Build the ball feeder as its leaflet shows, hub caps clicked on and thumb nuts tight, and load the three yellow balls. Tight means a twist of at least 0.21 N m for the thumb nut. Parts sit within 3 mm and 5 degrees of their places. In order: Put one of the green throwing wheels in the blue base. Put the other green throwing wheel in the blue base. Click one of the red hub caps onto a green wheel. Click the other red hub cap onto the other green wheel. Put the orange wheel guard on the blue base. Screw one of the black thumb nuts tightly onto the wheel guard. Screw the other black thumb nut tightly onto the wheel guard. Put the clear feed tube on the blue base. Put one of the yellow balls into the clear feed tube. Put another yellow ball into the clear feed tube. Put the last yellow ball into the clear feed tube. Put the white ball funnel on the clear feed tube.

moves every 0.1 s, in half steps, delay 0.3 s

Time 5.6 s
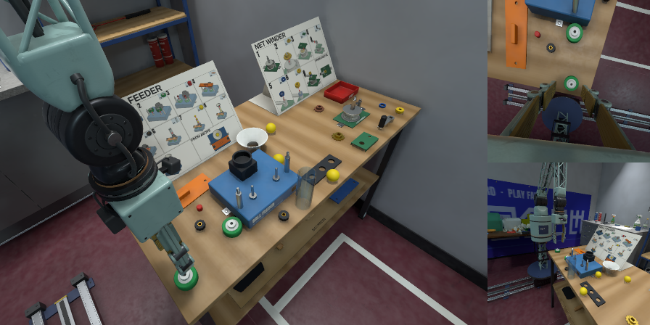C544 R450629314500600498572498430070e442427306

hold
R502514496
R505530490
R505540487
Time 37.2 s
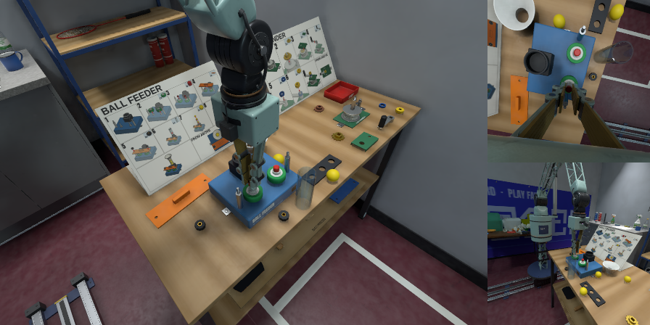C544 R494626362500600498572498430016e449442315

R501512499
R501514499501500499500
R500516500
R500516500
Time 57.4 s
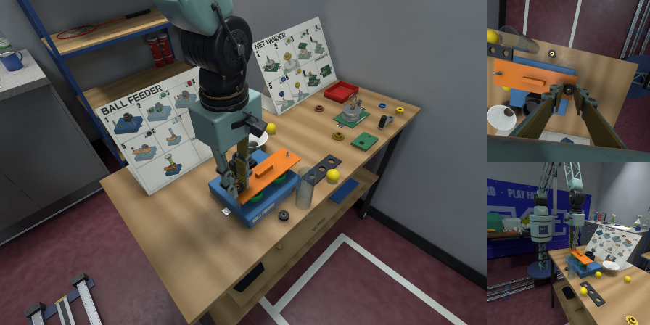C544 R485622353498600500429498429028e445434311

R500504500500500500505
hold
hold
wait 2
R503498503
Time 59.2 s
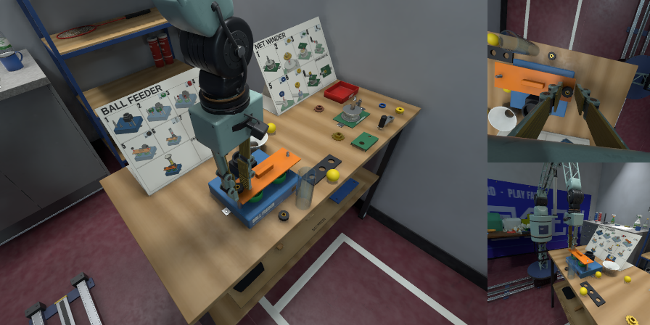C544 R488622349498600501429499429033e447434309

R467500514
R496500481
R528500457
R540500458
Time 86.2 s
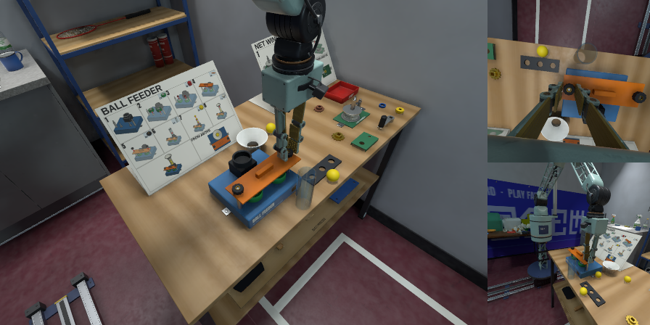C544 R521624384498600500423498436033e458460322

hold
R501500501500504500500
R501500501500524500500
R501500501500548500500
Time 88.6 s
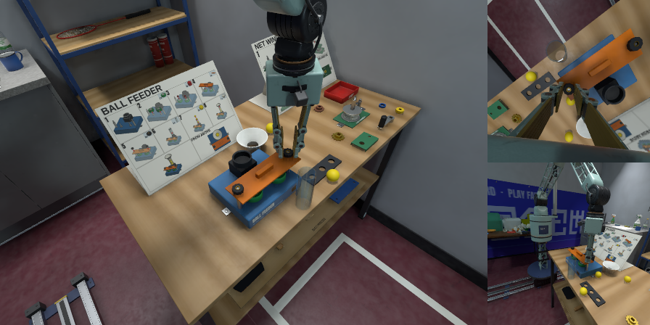C544 R520623384498600501400498504028e459460322

hold
hold
hold
R500498500500502500534
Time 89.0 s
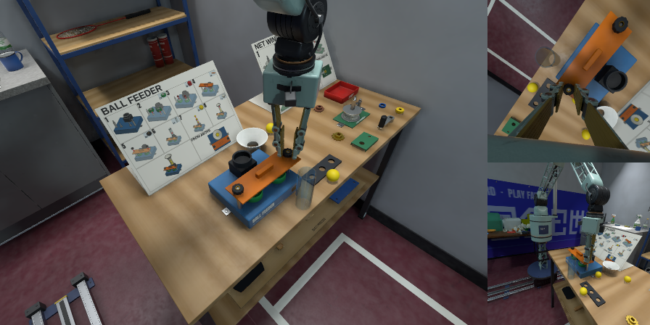C544 R519623384499600502406498534028e459460322

hold
hold
R500498500
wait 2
R500490497500498500500
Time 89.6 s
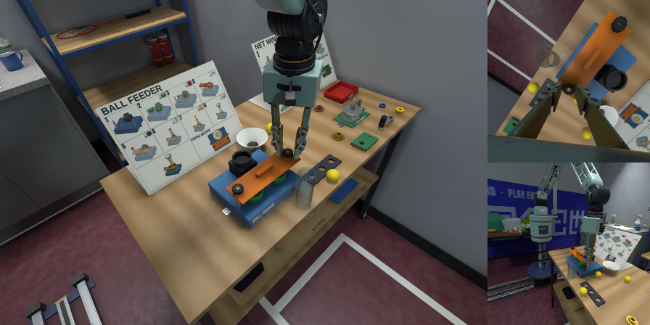C544 R519623384499600502406498535051e459459322

R502472493500496500500
R508454479500488500500
R518444458500476500500
R525442444500468500500
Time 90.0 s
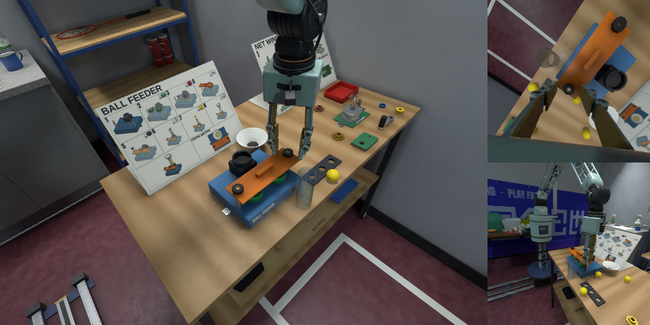C544 R519621384499600502406498534062e458457321

R525448439500466500500
R525466441499468501500
R523490446497468503500
R520514454497472500500
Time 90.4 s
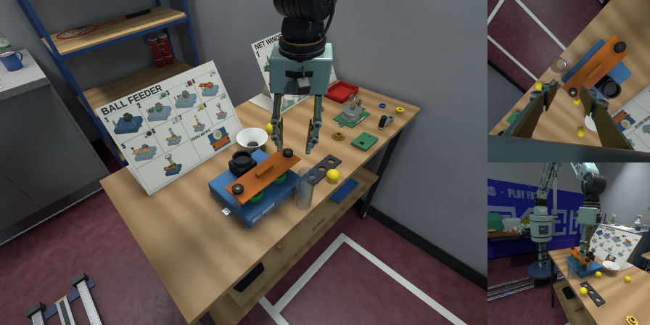C544 R524609374499600503401499515062e458447311

R514532468497480500500
R508536479497490500500
R505530490
R500520497
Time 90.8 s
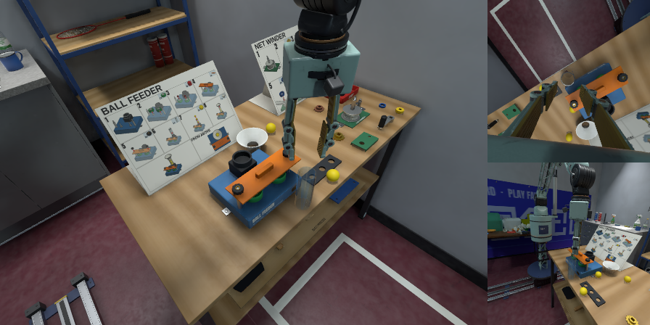C544 R528609363498600502400499493062e462446306

R499512501500500500500
R499508501
R500504500
hold
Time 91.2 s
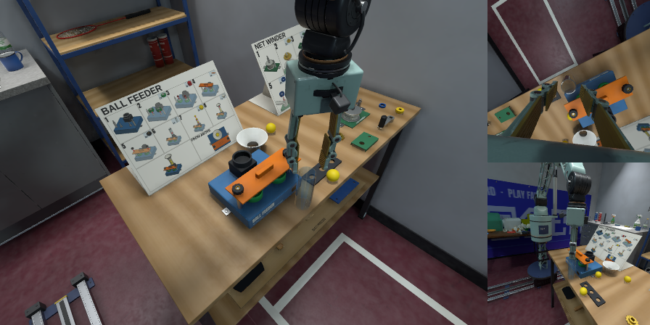C544 R529614361498600501401498490062e463449307

hold
hold
R500520500
R500544500
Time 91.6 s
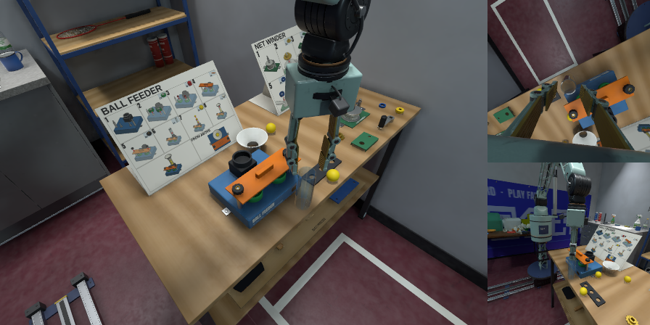C544 R529615361498600501401498490062e464449307

R501558501
R501554501
R500542500
R500530500
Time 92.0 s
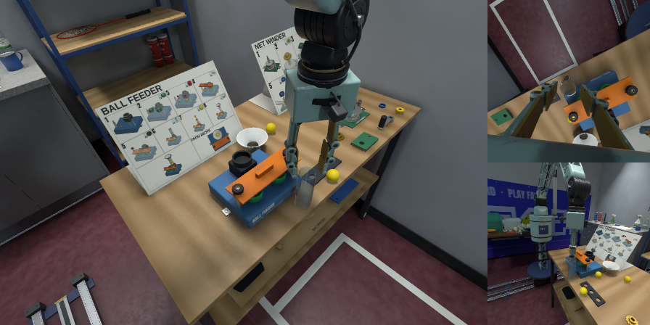C544 R529622361498600501401498490062e466454309

R499518499
R500512500
R500506500
hold
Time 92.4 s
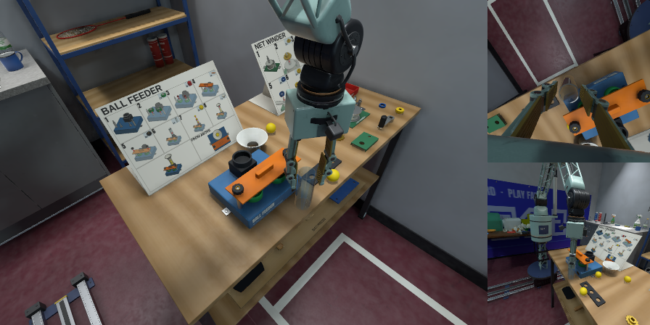C544 R529630361498600501401498490062e468459311

hold
R500500500500500500476
hold
hold
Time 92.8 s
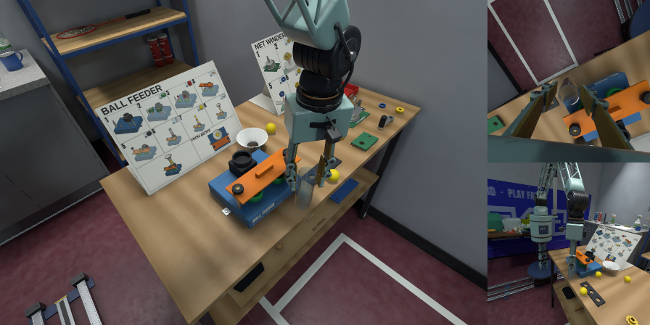C544 R529631361498600501401498490062e468459311

hold
hold
hold
R500488500
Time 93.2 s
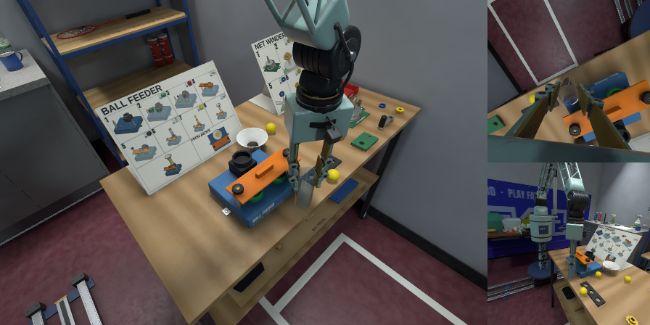C544 R529631361498600501401498490047e468459311

R500470500
R499442501
R497416503
R494396503499498501500
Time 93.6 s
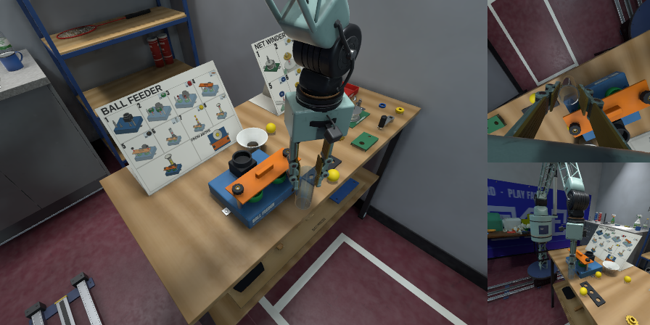C544 R529628361498600501401498490047e467457310

R490392501
R473406512499492501500
R445426529499484501500
R423448544499478501500
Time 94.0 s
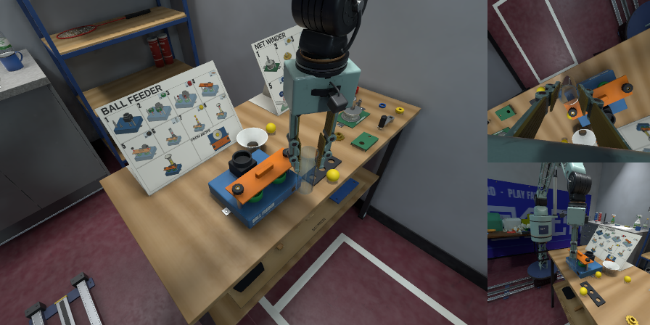C544 R528607362499600502401499489047e460444305

R416466554499474501500
R413480556497472503500
R412484555497474503500
R412490552500474503500
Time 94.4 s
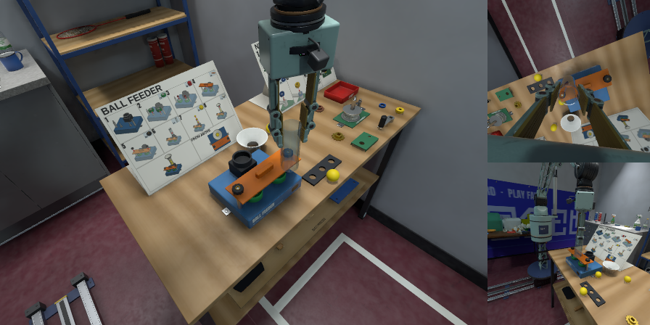C544 R513595370499600502404500474047e448434308

R412494549501474501500
R428506543503480503500
R450524528501486504500
R474534513501492504500
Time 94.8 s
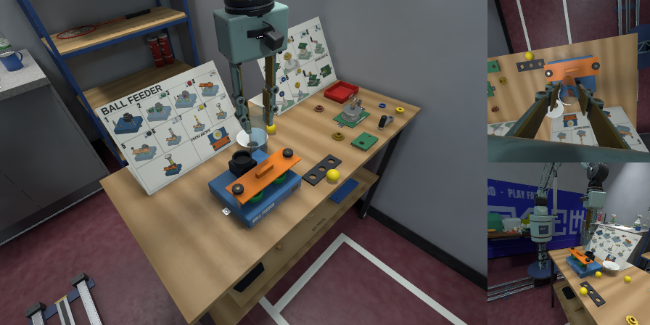C544 R494593382499600500411500455047e436430314

R488530505
R496520501501500501500
R500516500
R501508499
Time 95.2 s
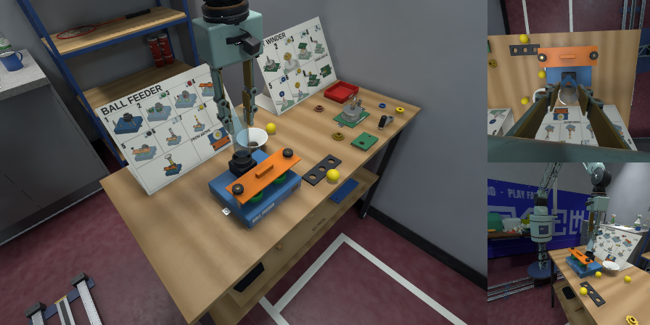C544 R487598386498600500414498449047e434433318

hold
R500500500
hold
hold
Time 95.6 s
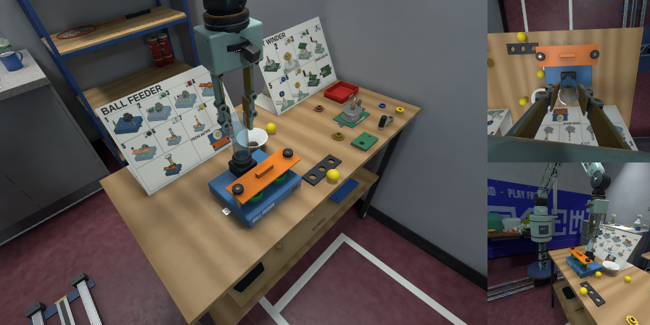C544 R487600386498600500414498449047e435434319

hold
R500504500
R500508500
R500512500
R499514501
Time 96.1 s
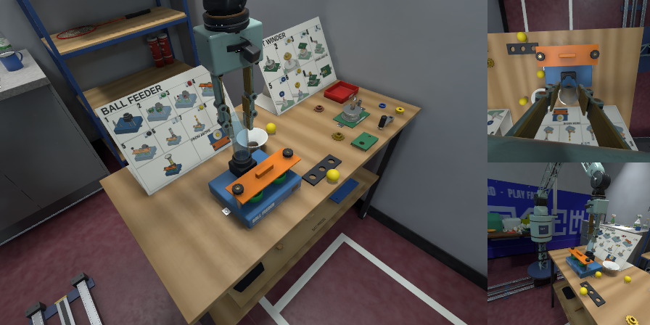C544 R487600386498600500414498449047e435434319

R499518501
R500520500
R500518500
R500514500
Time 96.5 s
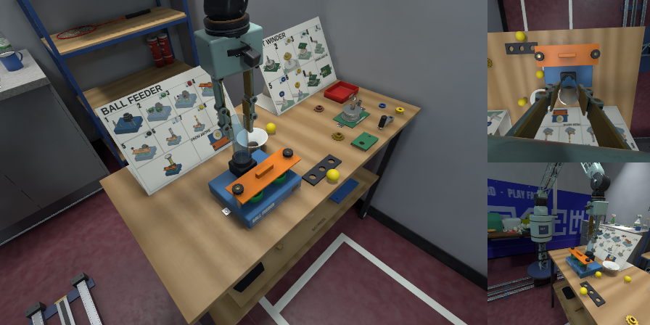C544 R487603386498600500414498449047e436436321

R500510500
R500506500
hold
hold
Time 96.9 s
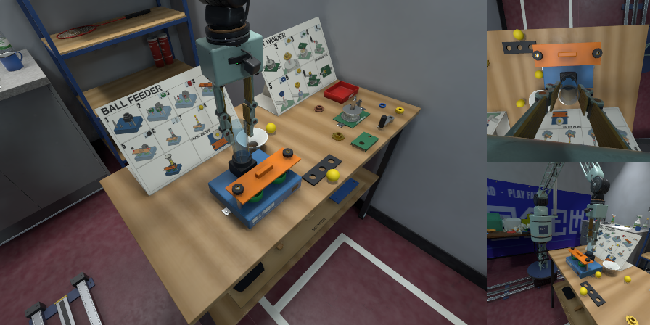C544 R487607386498600500414498449047e437438322

hold
hold
R500502500
hold
hold
R500502500500500500515
R500502500500500500513
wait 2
